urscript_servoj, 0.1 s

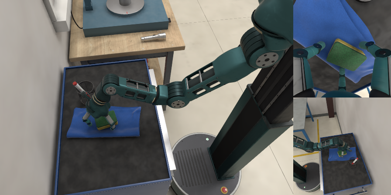R joints 9 36 76 13 -75 162, 628 -59 36, -1 0 -100, -98 -18 1, 101, tips 0 -59 152, 51 29 152, -51 29 152. Torso joints 779. Camera 508 458 927, -9 -56 -82, -99 15 0
servoj([0.1485, 0.6321, 1.3348, 0.2184, -1.3086, 2.8246])
rq_move(81)
set_thumb([0.000, -0.059, 0.152])
set_index([0.051, 0.029, 0.152])
set_middle([-0.051, 0.029, 0.152])
set_torso([0.779])

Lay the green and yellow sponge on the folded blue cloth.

servoj([0.1465, 0.6486, 1.3742, 0.2143, -1.3627, 2.8386])
set_thumb([0.000, -0.058, 0.152])
